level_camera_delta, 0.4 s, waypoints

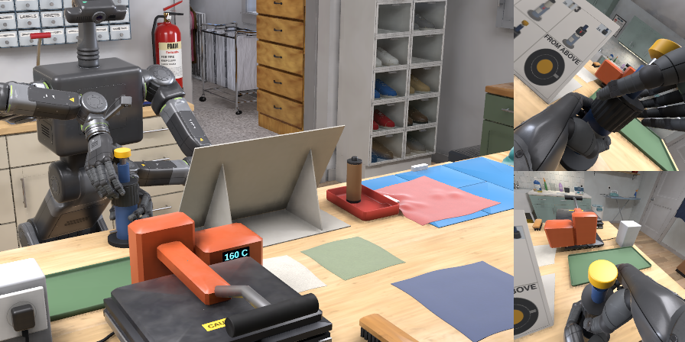R -326 552 1605, 49 87 -6, -13 1 -99, 73, tips 15 3 124, 21 91 125, 3 91 125, -13 86 122, -28 90 109. L -332 632 1594, -31 28 -91, -94 1 33, 38, tips 16 -21 124, 22 -73 125, 5 -76 125, -12 -80 121, -27 -88 110. Base. Camera 1539, 0 31 95, 100 0 0

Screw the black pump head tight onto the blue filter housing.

R499500501500417500505t500497500i500502500m500502500r500507500l500505498 L500504500501500501486t502467489i499520494m499511497r500505500l500499500 B500500500
